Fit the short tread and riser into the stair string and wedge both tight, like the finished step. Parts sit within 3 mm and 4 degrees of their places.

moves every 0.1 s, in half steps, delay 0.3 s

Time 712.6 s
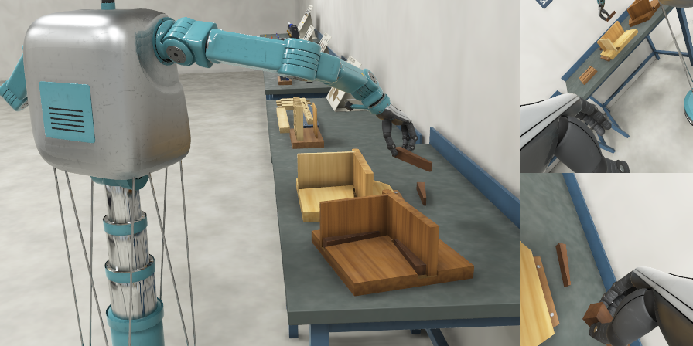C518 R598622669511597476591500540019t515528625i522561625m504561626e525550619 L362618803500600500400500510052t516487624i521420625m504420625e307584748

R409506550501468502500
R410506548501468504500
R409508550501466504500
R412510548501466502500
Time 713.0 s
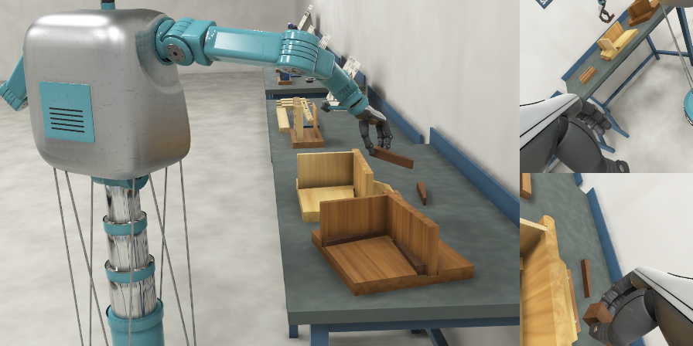C518 R582623678514597479582500558018t516528625i522561625m505561626e524545615 L362618803500600500400500510052t516487624i521420625m504420625e307584748

R412510548503468503500
R409508550503468503500
R409506550501466502500
R409508550501466504500
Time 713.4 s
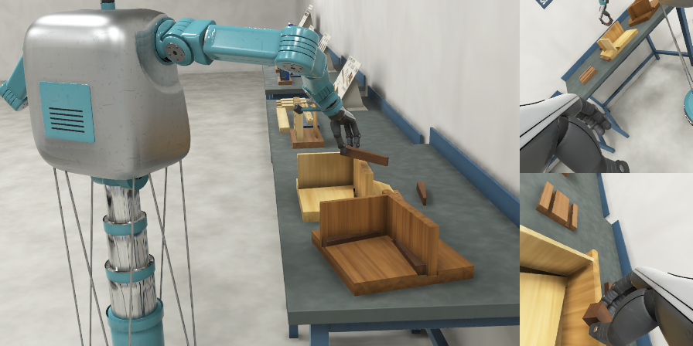C518 R563625688517597484565501576018t516528625i522561625m505561626e524544614 L362618803500600500400500510052t516487624i521420625m504420625e307584748

R412508548501468504500
R412508548501468502500
R414512549501466502500
R419524546501466502500
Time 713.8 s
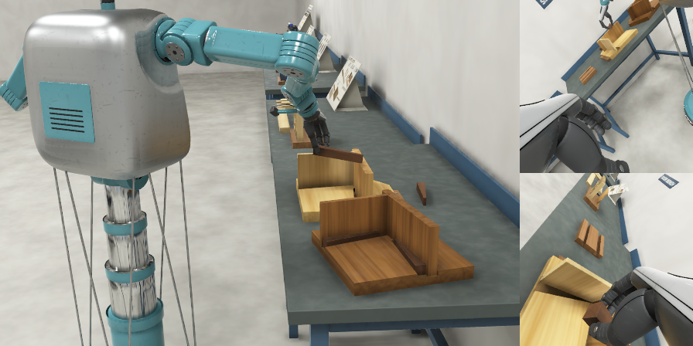C518 R543627699519598490544501590018t516528625i522561625m505561626e524548616 L362618803500600500400500510052t516487624i521420625m504420625e307584748

R434546538501466502500
R451566528501466502500e497544526
R470578517501472502500
R488578507501478502500
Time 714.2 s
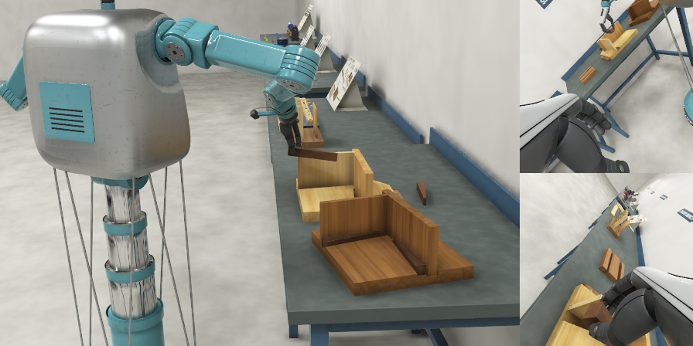C518 R523631710519598496518501598018t516528625i522561625m505561626e524560622 L362618803500600500400500510052t516487624i521420625m504420625e307584748

R496564501501484502500
R500542500500490500500
R500522500500496500500
hold
